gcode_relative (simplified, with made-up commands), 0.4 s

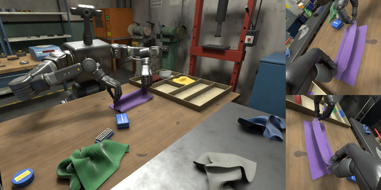R 457 -95 869, 4 3 -100, 68 73 5, 0, tips 13 42 124, 21 55 126, 3 57 127, -13 48 121, -27 49 109. L 465 128 870, 3 -3 -100, -69 72 -5, 0, tips 16 -45 122, 17 -60 127, 3 -53 125, -12 -49 122, -28 -51 109. Base. Camera 1167 -585 1272, -64 64 -42, 71 70 -2

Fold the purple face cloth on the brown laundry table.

T1 G91 G1 X19.3 Y0.4 Z11.7
T2 G91 G1 X17.8 Y0.6 Z12.6
